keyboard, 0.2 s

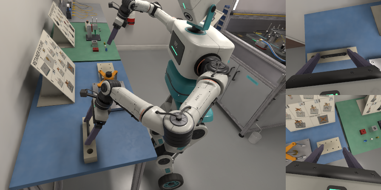R -156 468 1094, -39 92 5, 12 0 99, 82. L -177 648 490, -40 91 -12, -28 0 96, 117. Base. Camera 709, 7 64 76, 99 -11 0

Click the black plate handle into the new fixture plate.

L> x40
